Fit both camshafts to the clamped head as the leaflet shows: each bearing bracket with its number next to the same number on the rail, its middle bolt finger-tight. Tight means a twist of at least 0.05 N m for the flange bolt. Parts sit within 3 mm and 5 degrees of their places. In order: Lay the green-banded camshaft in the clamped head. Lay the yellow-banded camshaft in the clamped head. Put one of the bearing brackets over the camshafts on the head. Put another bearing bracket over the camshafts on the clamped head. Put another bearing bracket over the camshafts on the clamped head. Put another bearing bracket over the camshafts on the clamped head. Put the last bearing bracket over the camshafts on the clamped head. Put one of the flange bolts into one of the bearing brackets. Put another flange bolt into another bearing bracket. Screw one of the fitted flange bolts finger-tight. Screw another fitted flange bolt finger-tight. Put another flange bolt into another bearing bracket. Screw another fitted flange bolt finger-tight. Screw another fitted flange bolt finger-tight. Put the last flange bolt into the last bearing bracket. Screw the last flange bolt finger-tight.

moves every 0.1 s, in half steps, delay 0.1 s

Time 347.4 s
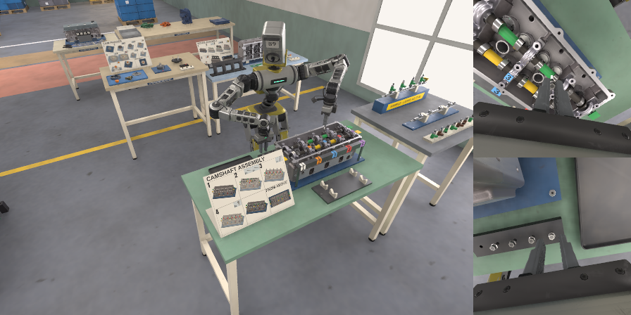C538 R534743579500600500412500453025e465680600 L623698582500600500544500590009e650633648

L539500490500424500500
L539500490500424500500e496492500
L539500490500424500500e500500500
L535502491500428500500e508512499
L527504493500436500500
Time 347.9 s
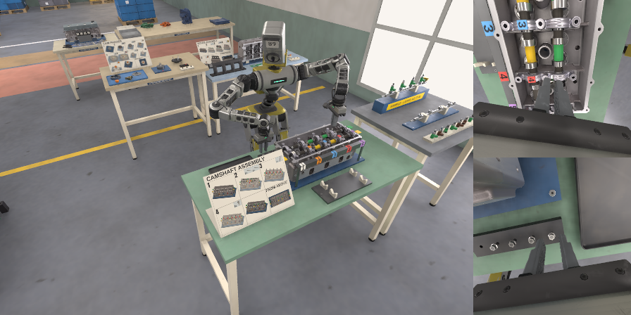C538 R534743579500600500412500453025e465680600 L635699579500600500468500595009e651634649

L519510494500452500500
L513522495500474500500
L509524496500490500500
hold
hold
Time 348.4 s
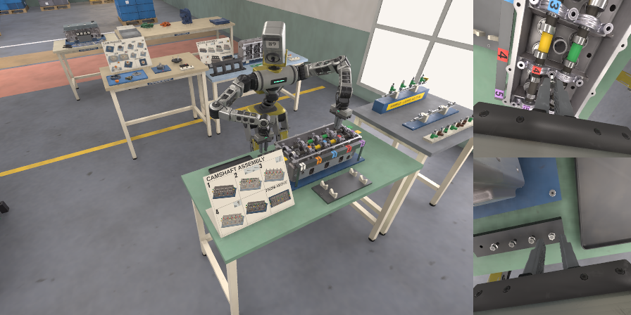C538 R534743579500600500412500453025e465680600 L638702578500600500447500585009e651636648

hold
R500506500 L499502498
R500514500
R500518500 L497502499
R500518500 L498502501
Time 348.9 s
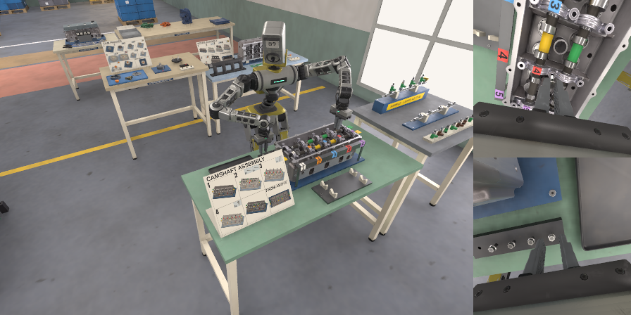C538 R534745579500600500412500453025e465681600 L638703578500600500447500585009e651636648

R501518502 L498506501
R503516501 L500506500
R502512499 L500508500
R500508500 L500506500
L501504502
